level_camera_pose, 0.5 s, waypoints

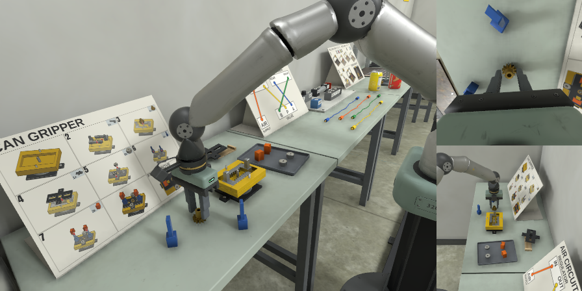R -80 399 509, 0 100 0, -76 0 65, 33. Camera 1229, -3 41 91, 100 8 0
R480600377500600500424500565033

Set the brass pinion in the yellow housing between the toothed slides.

R480601377500600500424500565033
